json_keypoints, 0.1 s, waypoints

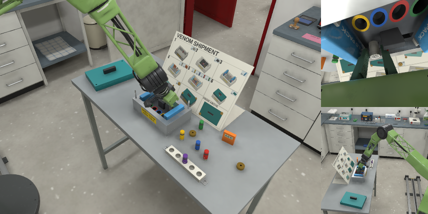R 1023 -138 59, 42 19 -89, -40 92 0, 32. Base. Camera 721 -900 818, 22 70 -68, 95 -31 -1
{"arm": {"points": [971.8, -160.6, 164.7, 1033.1, -161.7, 58.4, 1012.4, -114.2, 58.6]}, "base": [0.0, 0.0, 0.000]}

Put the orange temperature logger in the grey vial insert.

{"arm": {"points": [970.8, -159.1, 165.1, 1032.2, -159.8, 59.1, 1013.1, -115.1, 58.9]}, "base": [0.3, -0.5, 0.000]}
